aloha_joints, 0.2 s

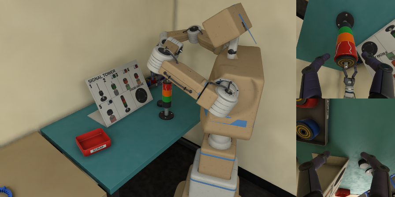R joints 105 41 -122 60 -67 32 -55, 484 -395 100, 4 24 -97, -98 21 1, 77, tips 0 -47 146, 0 47 146. L joints 114 -8 -90 92 -64 8 37, 342 -115 224, 15 -40 -90, 93 36 0, 81, tips 0 49 146, 0 -48 147. Torso joints 558. Base. Camera 22 1102 871, 29 -81 -51, -94 -33 -1
[1.981, -0.135, -1.579, 1.602, -1.108, 0.136, 0.646, 0.64, 0.000, 0.049, 0.146, 0.000, -0.048, 0.147, 1.825, 0.710, -2.125, 1.054, -1.167, 0.562, -0.958, 0.61, 0.000, -0.047, 0.146, 0.000, 0.047, 0.146, 0.558, 0.000, 0.000, 0.000]

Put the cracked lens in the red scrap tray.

[1.981, -0.134, -1.579, 1.602, -1.108, 0.136, 0.645, 0.64, 0.000, 0.049, 0.146, 0.000, -0.048, 0.147, 1.782, 0.761, -2.078, 0.936, -1.144, 0.562, -0.826, 0.62, 0.000, -0.047, 0.146, 0.000, 0.047, 0.146, 0.558, 0.000, 0.000, 0.000]
